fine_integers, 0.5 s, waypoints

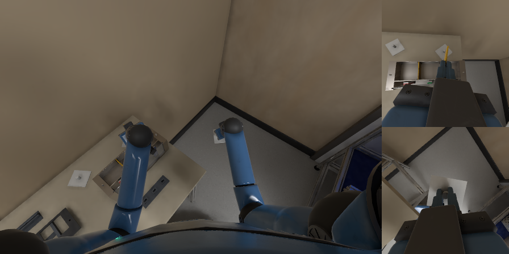R 548 -218 143, 42 -5 -91, 26 -95 18, 15. L 518 209 277, 56 40 -73, 58 -81 0, 3. Base. Camera 101 -7 908, 55 -6 -83, -10 -99 0
54845,-21836,14345,29209,4481,6290,1465,51762,20931,27724,-25978,-8298,-10342,284,0,0,0

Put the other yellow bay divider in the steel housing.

54830,-21837,14357,29207,4480,6294,23,51029,20686,17001,-24310,-10306,-10445,0,-5,0,-1
